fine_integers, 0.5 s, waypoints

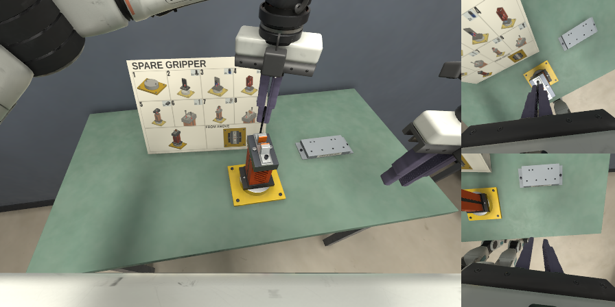R 334 -349 1003, 1 0 -100, -6 -100 0, 24. L 460 -74 1062, 0 0 -100, -24 -97 0, 4. Base. Head 0 54. Camera 142 0 1360, 58 0 -81, 0 -100 0
33432,-34857,100323,31398,-980,85,2446,45974,-7360,106244,-31157,3807,72,439,0,0,0,10,9490

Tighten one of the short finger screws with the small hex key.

33473,-34868,100301,31400,-978,75,2446,46094,-7321,106035,-28030,14213,8,0,-1,-3,-2,21,9473
